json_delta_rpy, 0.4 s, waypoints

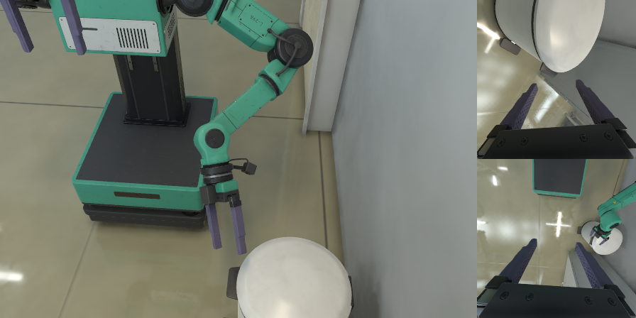R 390 12 829, 0 0 -100, 0 100 0, 80. L 506 309 432, 67 21 -71, 46 63 63, 80. Camera 981 367 1221, -68 -5 -74, -8 100 0

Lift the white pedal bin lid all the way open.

{"right": {"position": {"x": -0.1, "y": 0.1, "z": -0.1}}, "left": {"position": {"x": 13.2, "y": -18.0, "z": -44.3}, "rotation": {"roll": 16.9, "pitch": -9.2, "yaw": -4.4}}}
